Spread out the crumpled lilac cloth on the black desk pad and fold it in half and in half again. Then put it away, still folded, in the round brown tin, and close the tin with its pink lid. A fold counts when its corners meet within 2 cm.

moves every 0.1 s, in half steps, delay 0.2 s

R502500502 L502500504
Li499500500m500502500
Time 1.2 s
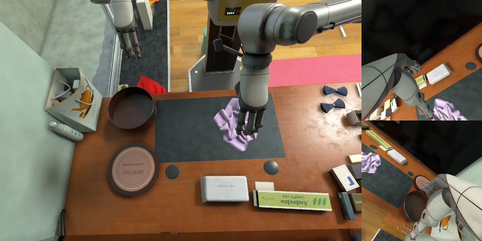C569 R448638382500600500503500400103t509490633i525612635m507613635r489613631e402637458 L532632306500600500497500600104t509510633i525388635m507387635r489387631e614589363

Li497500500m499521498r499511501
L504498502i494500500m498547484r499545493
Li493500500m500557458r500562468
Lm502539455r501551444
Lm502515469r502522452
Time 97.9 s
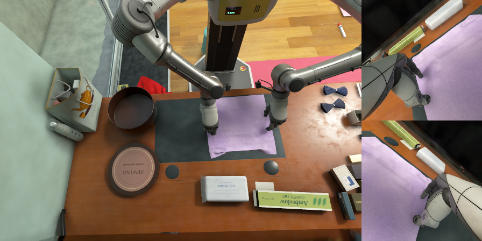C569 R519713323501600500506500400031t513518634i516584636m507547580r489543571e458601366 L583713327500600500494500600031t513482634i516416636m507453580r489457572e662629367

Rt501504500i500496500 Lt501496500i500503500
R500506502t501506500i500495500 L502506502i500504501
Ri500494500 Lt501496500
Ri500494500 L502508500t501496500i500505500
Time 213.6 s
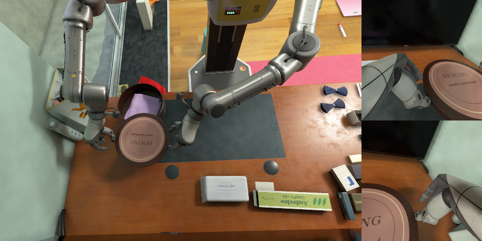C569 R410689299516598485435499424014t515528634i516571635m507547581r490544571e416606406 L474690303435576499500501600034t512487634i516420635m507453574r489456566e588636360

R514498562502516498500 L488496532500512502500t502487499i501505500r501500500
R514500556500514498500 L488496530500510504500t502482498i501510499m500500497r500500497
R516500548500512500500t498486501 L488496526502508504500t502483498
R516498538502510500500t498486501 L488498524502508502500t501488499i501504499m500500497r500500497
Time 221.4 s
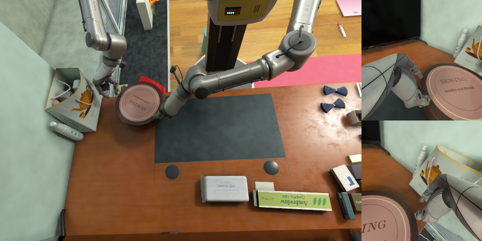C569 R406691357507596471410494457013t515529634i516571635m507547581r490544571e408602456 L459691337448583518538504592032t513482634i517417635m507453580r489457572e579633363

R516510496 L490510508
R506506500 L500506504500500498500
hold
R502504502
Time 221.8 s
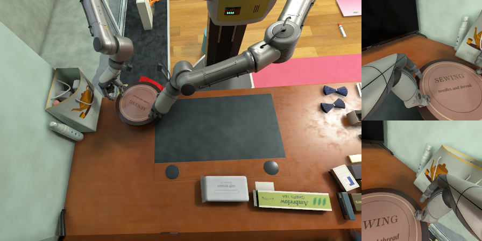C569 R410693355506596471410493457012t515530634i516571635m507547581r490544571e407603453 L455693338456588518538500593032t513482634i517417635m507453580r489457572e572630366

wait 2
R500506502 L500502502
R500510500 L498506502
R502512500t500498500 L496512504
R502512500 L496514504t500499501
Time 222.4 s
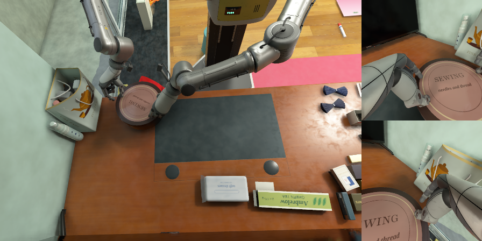C569 R410693355507596471410493457011t515531634i516571635m507547581r490544571e407603453 L455693338456588518538500593031t513482634i517417635m507453580r489457572e572631366

R500512498t499496501 L496514506
R500514496 L494516506
Rt499495502
R500516496 L494518504
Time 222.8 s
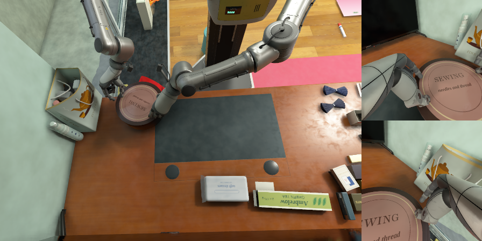C569 R411694356507596472410493457010t516532633i516571635m507547581r490544571e407603452 L455694338457588519538499592031t513482634i517417635m507453580r489457572e571632367

Rt499493502
L492518504
Rt499492502
Rt498491502
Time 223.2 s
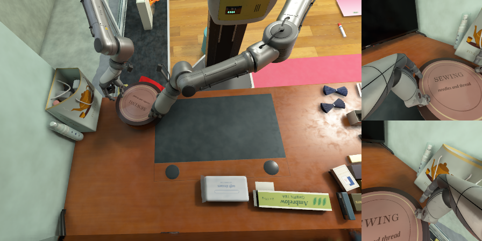C569 R411694355507596472410494457009t516533633i516571635m507547581r490544571e407603451 L455694339457588519538498592031t513482634i517417635m507453580r489457572e571632367

hold
R500514498t498487502i500503500 L494516506t500502500i500497500
R500506498t497482502i500507500 L496508506t499504500i499496500
R502494498t496477501i500509500 L500496504t499505500
R506476498t496476501i500507500 L508478506t499505500i500498500
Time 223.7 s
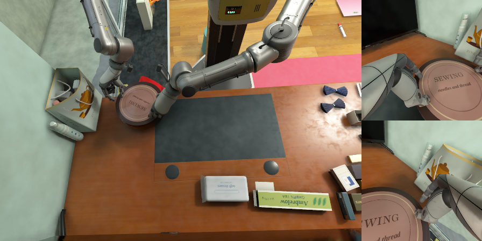C569 R410694355507596472410494457010t516533633i516571635m507547581r490544571e407603451 L455694339457588520538498592032t513482634i517416635m507453580r489457572e571632367

R510458500500498502500t497481500 L526458506496498500500t499504500
R516446496502494502500t501502499 L550448502496500498500t500500499
R524446488504490502500t502510499 L570456500496500496500t500499500
R528452478508488502500t502511500 L588466496496500492500
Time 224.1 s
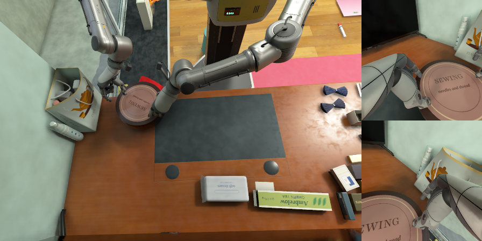C569 R411689354507596472410494456039t512509635i517580635m507547581r490544571e408603454 L456690338457589518538500593039t512487634i516413635m507453580r489457572e574627365

R532456474510486504500t501506500 L600472496498502490500t500499500
R534458474508484504500 L606472498498502490500
R536456476508482502500 L608472498498502490500
R534456476508482502500 L608472498498502488500
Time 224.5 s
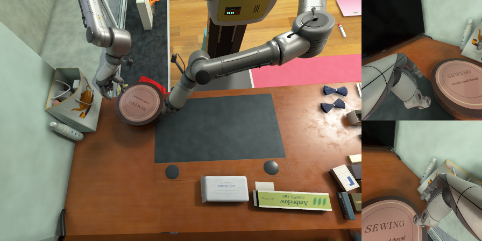C569 R416679350507597478415495448028t513519634i517581635m507547581r490544571e408602453 L474681337461591515538501593038t513486634i516412635m507453580r489457572e590617360

R534458474508484504500 L608474496498502488500
R534458474510484504500 L608474496498502488500
R536458474510484502500 L606476496498502488500
R532462478508486502500 L598476496498502490500
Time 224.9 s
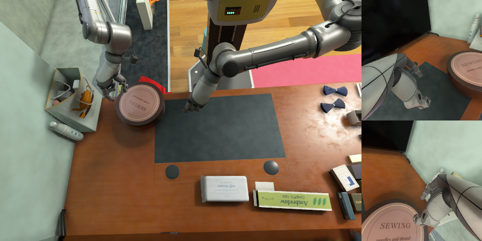C569 R423669345507599485422496437027t514520634i517581635m507547581r490544571e408601447 L497675336467594512539501592037t513486634i516412635m507453580r489457572e610608358

R528468482506488502500 L584480498498500492500
R520476486504490502500 L562486500500500492500
R512486494 L538492500500502494500
R506494498502498500500 L518496500
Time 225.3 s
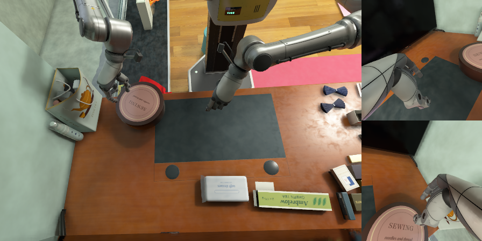C569 R430660339506600493430500428027t514520634i517581635m507547581r490544571e409599439 L520670335474596510539501592037t513486634i516412635m507453580r489457572e630601360

hold
hold
hold
hold
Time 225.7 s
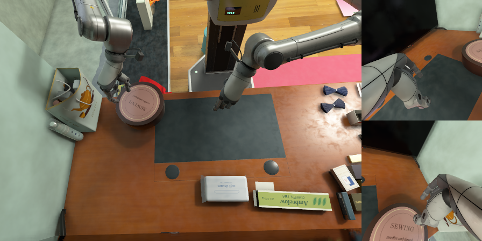C569 R431659338506600495431500427027t514520634i517581635m507547581r490544571e409599438 L523669334476597510540500592037t513486634i516412635m507453580r489457572e632601361

hold
hold
hold
hold
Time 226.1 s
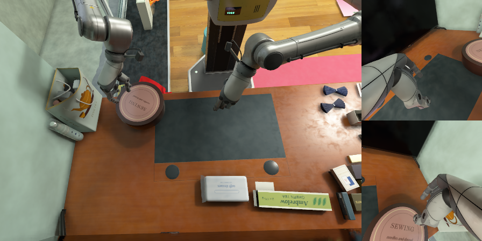C569 R431659338506600495432500427027t514520634i517581635m507547581r490544571e409599438 L523669334476597510540500592037t513486634i516412635m507453580r489457572e632601361

hold
hold
hold
hold
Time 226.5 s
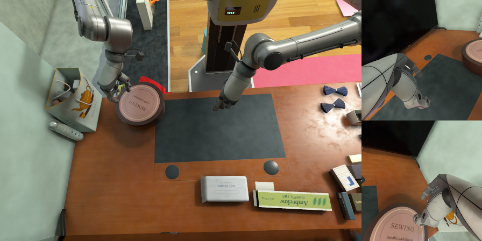C569 R431659338506600495431500427027t514520634i517581635m507547581r490544571e409599438 L523669334476597510540500592037t513486634i516412635m507453580r489457572e632601361

done
